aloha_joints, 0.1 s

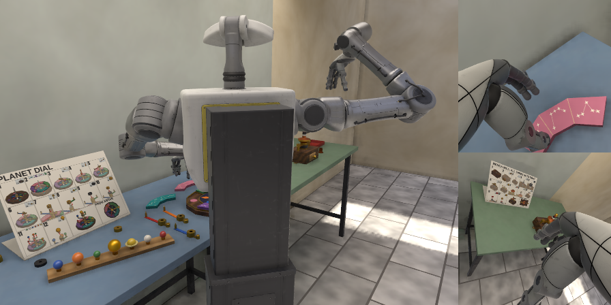R joints -9 89 58 122 98 -100 31, 409 -526 521, 0 0 -100, 100 0 0, 104, tips 9 -10 133, 25 112 135, 7 113 135, -11 113 131. L joints 60 29 -73 82 31 -88 110, 742 127 69, 3 -4 -100, -76 -65 0, 65, tips 12 -10 134, 26 -91 135, 7 -92 135, -11 -43 71. Torso joints 792. Base. Camera -872 199 611, 95 -19 -26, -20 -98 -1
[1.046, 0.512, -1.279, 1.437, 0.537, -1.531, 1.920, 0.63, 0.012, -0.010, 0.134, 0.026, -0.091, 0.135, 0.007, -0.092, 0.135, -0.011, -0.043, 0.071, -0.156, 1.561, 1.010, 2.135, 1.707, -1.739, 0.537, 1.00, 0.009, -0.010, 0.133, 0.025, 0.112, 0.135, 0.007, 0.113, 0.135, -0.011, 0.113, 0.131, 0.792, 0.000, 0.000, 0.000]

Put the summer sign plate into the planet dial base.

[1.043, 0.510, -1.283, 1.436, 0.528, -1.527, 1.924, 0.63, 0.012, -0.011, 0.134, 0.026, -0.091, 0.135, 0.007, -0.091, 0.135, -0.011, -0.044, 0.071, -0.156, 1.562, 1.009, 2.134, 1.707, -1.738, 0.537, 1.00, 0.009, -0.010, 0.133, 0.025, 0.112, 0.135, 0.007, 0.113, 0.135, -0.011, 0.113, 0.131, 0.792, 0.000, 0.000, 0.000]
